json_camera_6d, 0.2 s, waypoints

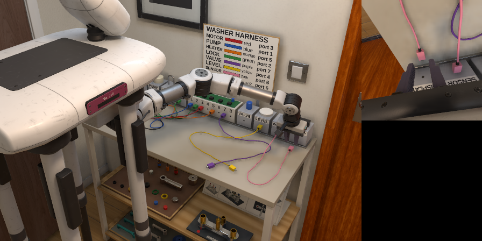R 471 82 1583, 21 65 73, -82 -29 49, 30. Base. Camera 965, -1 -85 -52
{"arm": {"position": [0.471, 0.082, 1.583], "rotation": [-0.532, 0.703, -0.472, -0.820, -0.289, 0.494], "gripper": 0.030}, "base": [0.000, 0.000, 0.000]}

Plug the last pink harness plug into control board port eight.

{"arm": {"position": [0.472, 0.093, 1.591], "rotation": [-0.532, 0.703, -0.472, -0.820, -0.289, 0.494], "gripper": 0.030}, "base": [0.000, 0.000, 0.000]}
